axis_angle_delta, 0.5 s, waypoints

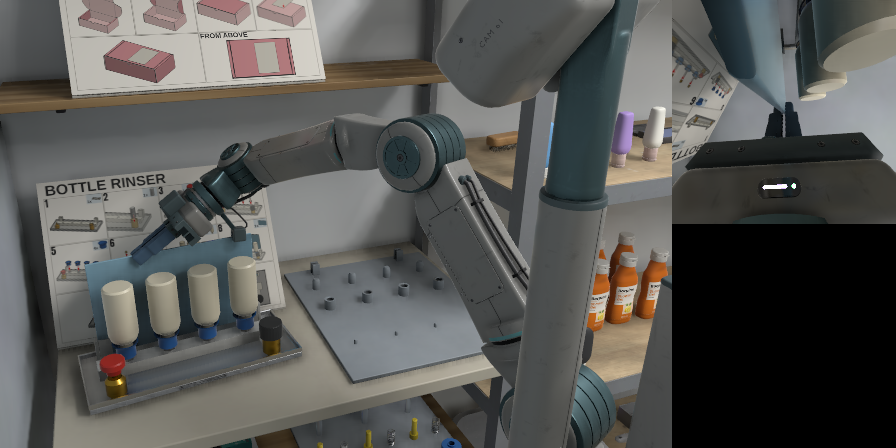R 546 465 189, -9 83 -55, -100 -10 1, 4. Base. Camera -456 497 633, 87 -33 -38, -35 -94 0

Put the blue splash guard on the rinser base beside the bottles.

position: -0.1 0.0 -1.3; rotation: -0.98 -0.11 0.13 0.2; gripper: 0.0
base: 0.0 0.0 0.0
